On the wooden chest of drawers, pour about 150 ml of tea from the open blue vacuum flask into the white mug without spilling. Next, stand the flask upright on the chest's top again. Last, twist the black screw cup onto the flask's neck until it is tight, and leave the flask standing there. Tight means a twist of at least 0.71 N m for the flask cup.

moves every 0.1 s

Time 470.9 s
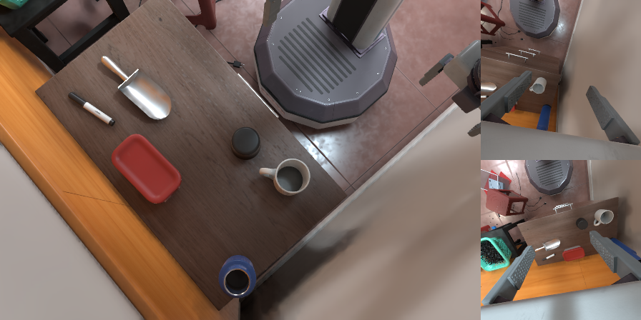C582 R499679343500600500566500425104e493609404 L584692302500600500566500425104e546608351

R500500502 L500499502
R500503500500499500500
R499509498499497500500e498501500
R497519493498493501500e491508497
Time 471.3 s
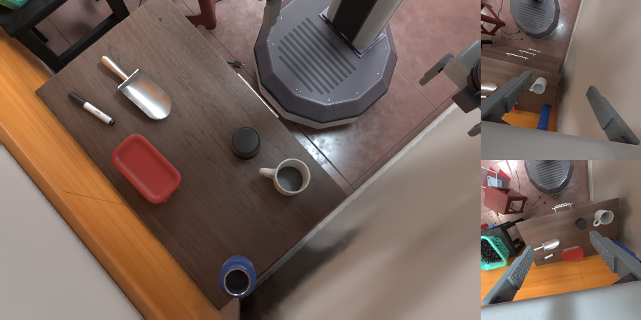C582 R499682342500600499569500427104e493610404 L584692302500600500566500425104e546608351

R495530488497488501500e483517491
R492542482496485501500e479524487
R491548479495483501500e479527486
R492551477494481501500e481529484
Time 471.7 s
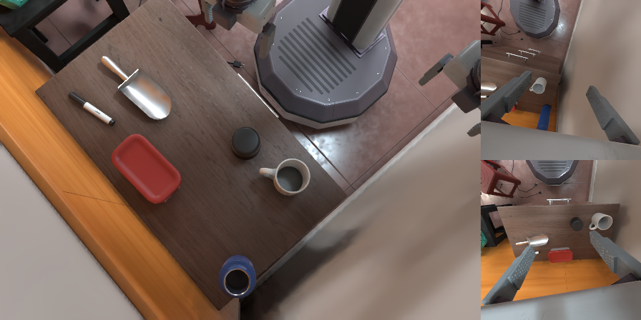C582 R495701333499600494584497446104e485619399 L584692302500600500566500425104e546608351

R493552477494480502500e484531483
R495552477494480502500e487532481
R498552477494481501500e490533480
R500552476494481501500e494534479
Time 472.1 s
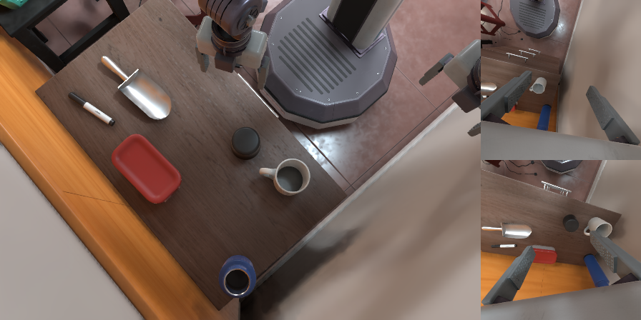C582 R494724322500599486596496472104e480632391 L584692302500600500566500425104e546608351

R503553475494480502500e498536478
R506552474494481502500e501537478
R509551474494481502500e505538477
R510549475494481502500e507539478
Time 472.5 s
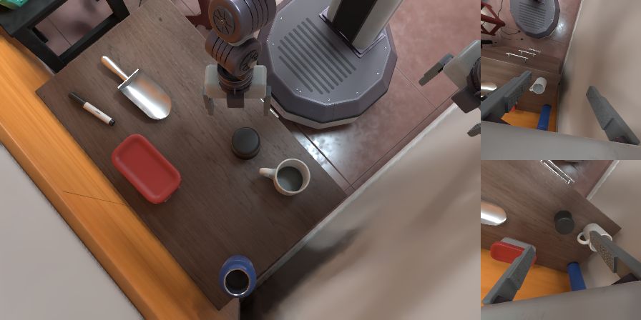C582 R497747311503598479600497502104e480647382 L584692302500600500566500425104e546608352

R510548476495482502500
R509544478495484501500e507544483
R508536482495486501500e505540488
R506526487496490501500e506531491
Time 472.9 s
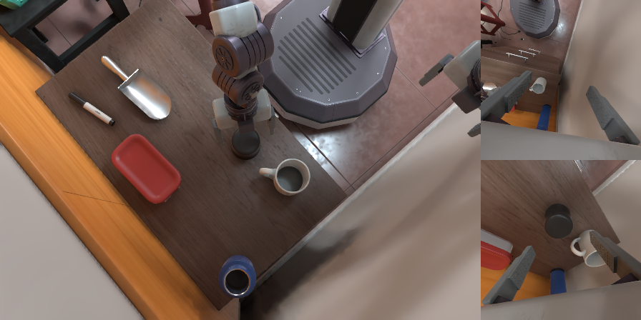C582 R500763302507597475597499522104e484664375 L584692301500600500566500425104e546608352

R503516492497494501500e503523495
R502507497498497500500 L501499502
hold
hold
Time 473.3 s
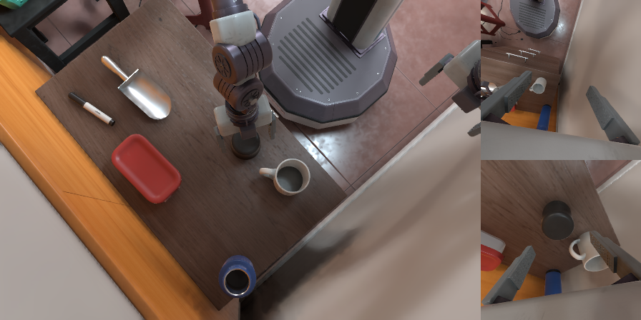C582 R501768300508596473596500528104e484670373 L584692302500600500566500425104e546608351

R500499501
hold
R501502501
R501507501
R501515501
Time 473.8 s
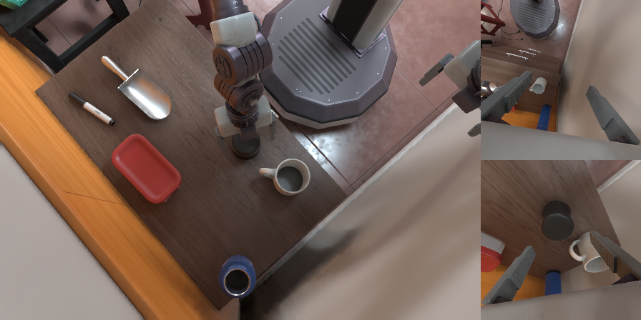C582 R501770299508596473596500528104e484671373 L584692302500600500566500425104e546608351

R501524500500500500493e505525496
R501529500e506530497
R501530501500500500492
R500525501
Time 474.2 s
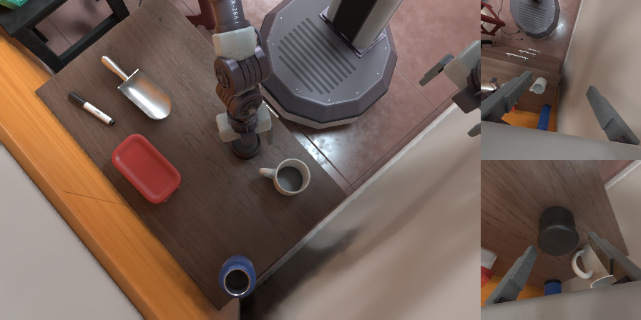C582 R502782299508596474596499528095e487682372 L584692301500600500566500425104e546608352

R500519502e505521500
R500513502e504518500
R500509502
R500506502
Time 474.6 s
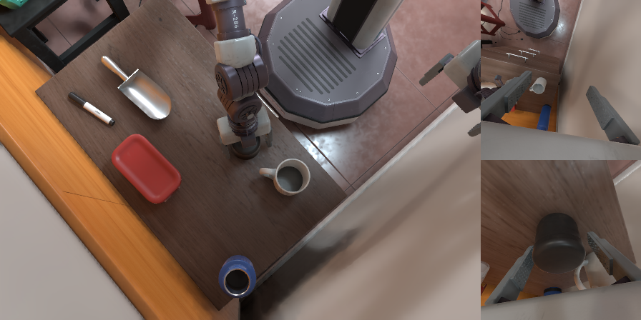C582 R502789299508596474596499528095e488689372 L584692302500600500566500425104e546608352

R500503502
hold
hold
R500499501500500501460
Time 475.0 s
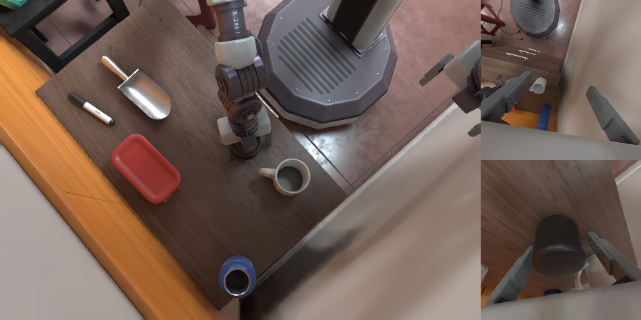C582 R502790299508596474596500528095e488690372 L584692302500600500566500425104e546608352

R500499501500500501460
R500499502500500500460
R500499502500500500460
R500499502500500500460
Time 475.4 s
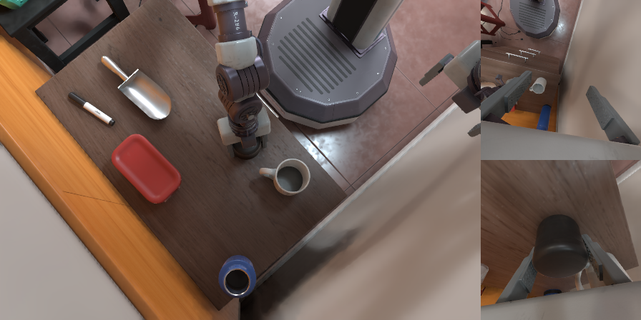C582 R502790299507596474596500528072e489690372 L584692302500600500566500425104e546608352

R501499502500500500490
R501499502499500500490
R500499501499500500490
R500498501
